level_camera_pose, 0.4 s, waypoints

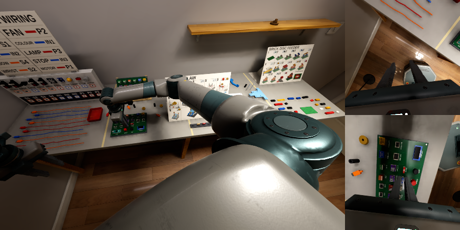R -308 663 401, 0 100 0, 14 0 -99, 13. L -540 568 110, 0 100 0, 66 0 75, 50. Base. Head -33 54. Camera 695, 0 81 59, 100 0 0
R423666350500600500514500401013 L365642277500600500566500575050 B500500500 E500500

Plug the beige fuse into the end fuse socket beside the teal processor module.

R425657350
